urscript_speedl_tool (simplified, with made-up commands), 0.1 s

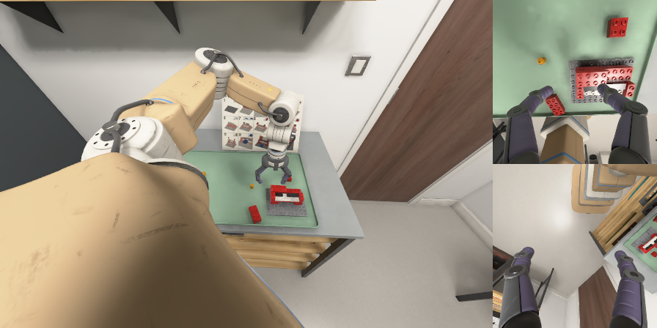R 331 196 -109, 0 100 0, -53 0 85, 126, tips 0 -74 146, 0 74 147. L 99 513 402, 0 100 0, 100 0 -5, 71, tips 0 45 146, 0 -43 147. Base. Head 58 46. Camera 616, 0 72 69, 100 0 0

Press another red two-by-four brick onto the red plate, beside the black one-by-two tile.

right: speedl(in_tool([0.000, 0.000, 0.000, 0.00, 0.00, 0.00]), a=5)
right: rq_move(0)
right: set_thumb([0.000, 0.000, 0.000])
right: set_index([0.000, 0.000, 0.000])
left: speedl(in_tool([0.000, 0.006, 0.000, 0.00, 0.00, 0.00]), a=5)
left: rq_move(127)
left: set_thumb([0.000, -0.019, 0.000])
left: set_index([0.000, 0.024, 0.000])
set_base([0.000, 0.000, 0.00])
set_head([0.00, 0.00])
